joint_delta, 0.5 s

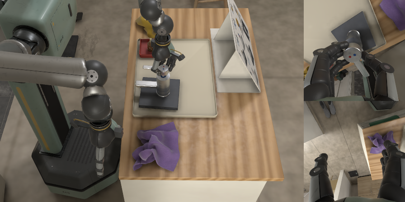R joints -12 135 11 95 -80 43 19, 452 -497 314, 0 0 -100, 0 100 0, 126, tips 0 -75 145, 23 74 147, 0 74 147, -23 74 147. L joints 121 4 -116 89 -67 32 -123, 529 -18 178, 0 0 -100, -45 -89 0, 37, tips 0 24 144, 23 -21 146, 0 -31 147, -23 -17 145. Torso joints 731. Base. Camera 724 -1008 1301, -14 58 -80, 98 21 -2

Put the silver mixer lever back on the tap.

Ri500500500m500500500r500500500 L487499496502507487504485t500476491i500513496m500524493r500506498 B500500500
